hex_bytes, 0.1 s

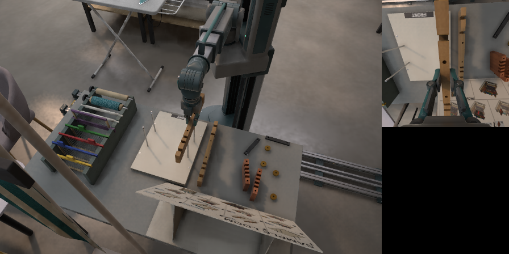R -3 878 673, 0 100 0, 95 0 -31, 17. Base. Camera 1109, -1 81 59, 100 1 0

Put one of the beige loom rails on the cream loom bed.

8017FC822800800800FFF800800800
